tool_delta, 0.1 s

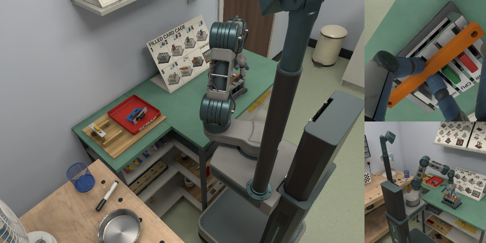R 192 844 1082, 0 100 0, -67 0 74, 10, tips 0 -14 157, 108 0 151, 0 16 157, -108 0 151. Base. Camera 1819, -6 72 69, 100 8 0

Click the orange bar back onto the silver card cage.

R500499506500500500490t500513493i500500500m500479487r500500500 B500500500
